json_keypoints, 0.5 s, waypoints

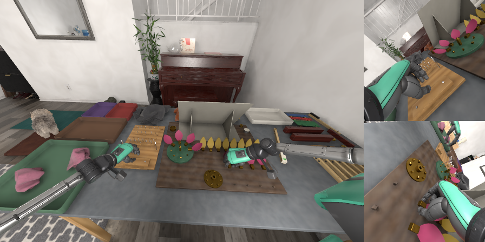R 385 -387 28, 24 -9 -97, 35 94 0, 7, tips 15 30 124, 15 60 126, 7 44 74, -10 41 66, -21 39 59. L 545 74 80, 34 -25 -91, -72 55 -42, 15, tips 15 -31 125, 21 -62 126, 4 -62 126, -12 -62 122, -28 -65 109. Base. Camera 108 -27 592, 76 -25 -60, -30 -95 2
{"right": {"points": [356.5, -376.4, 144.0, 380.6, -399.6, 28.0, 389.9, -374.4, 28.0], "thumb": [15.0, 29.9, 124.2], "index": [15.5, 59.8, 126.1], "middle": [6.5, 43.6, 74.1], "ring": [-10.2, 40.6, 65.6], "little": [-21.5, 39.4, 59.1]}, "left": {"points": [504.4, 104.7, 189.3, 531.9, 84.3, 72.9, 557.4, 64.7, 87.8], "thumb": [15.2, -31.5, 124.6], "index": [21.0, -62.0, 125.7], "middle": [4.1, -61.9, 125.5], "ring": [-12.5, -62.2, 121.7], "little": [-27.6, -64.5, 109.1]}, "base": [0.0, 0.0, 0.000]}

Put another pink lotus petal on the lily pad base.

{"right": {"points": [356.6, -376.7, 143.8, 381.8, -396.7, 27.8, 388.7, -378.0, 27.8], "thumb": [16.4, 44.7, 119.9], "index": [19.1, 41.2, 119.6], "middle": [6.5, 43.7, 71.7], "ring": [-10.2, 40.6, 63.1], "little": [-21.0, 39.4, 57.1]}, "left": {"points": [504.3, 104.5, 189.5, 531.9, 84.1, 73.1, 557.2, 64.5, 87.9], "thumb": [15.2, -31.6, 124.6], "index": [21.0, -61.6, 125.7], "middle": [4.1, -62.2, 125.5]}, "base": [0.0, 0.0, -0.001]}
